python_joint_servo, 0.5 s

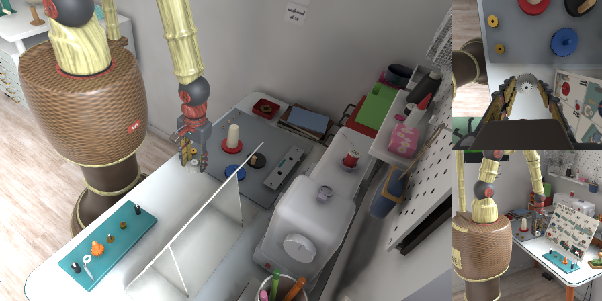R joints 3 15 48 100 1 16 -91, 472 -20 834, 1 1 -100, 100 -5 1, 51. Torso joints 287. Base. Camera 820 -559 1542, -29 64 -71, 87 48 8
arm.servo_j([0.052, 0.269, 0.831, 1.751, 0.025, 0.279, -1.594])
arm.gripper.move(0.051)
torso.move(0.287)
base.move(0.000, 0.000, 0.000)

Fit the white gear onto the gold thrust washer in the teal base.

arm.servo_j([0.338, 0.243, 0.815, 1.772, -0.003, 0.302, -1.858])
arm.gripper.move(0.042)
